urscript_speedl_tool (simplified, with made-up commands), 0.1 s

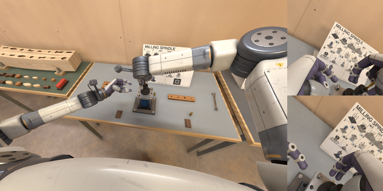R -8 435 417, 0 100 -1, 13 1 99, 34, tips 14 21 125, 24 70 125, 6 70 125, -10 40 66, -21 39 60. L -82 437 401, 95 29 7, 8 0 -100, 21, tips 15 -22 124, 15 -71 125, 6 -43 74, -10 -40 66, -22 -39 60. Camera 649, 0 79 61, 100 0 0

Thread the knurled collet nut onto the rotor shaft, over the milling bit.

right: speedl(in_tool([-0.166, -0.025, -0.002, 0.00, 0.00, 0.00]), a=5)
right: rq_move(172)
right: set_thumb([0.000, 0.000, 0.000])
right: set_index([0.000, 0.000, 0.000])
right: set_middle([0.000, 0.000, 0.000])
right: set_ring([0.000, 0.000, 0.000])
right: set_little([0.000, 0.000, 0.000])
left: speedl(in_tool([0.001, 0.000, 0.003, 0.00, 0.00, 0.00]), a=5)
left: rq_move(200)
left: set_thumb([0.000, 0.000, 0.000])
left: set_index([0.000, 0.000, 0.000])
left: set_middle([0.000, 0.000, 0.000])
left: set_ring([0.000, 0.000, 0.000])
left: set_little([0.000, 0.000, 0.000])
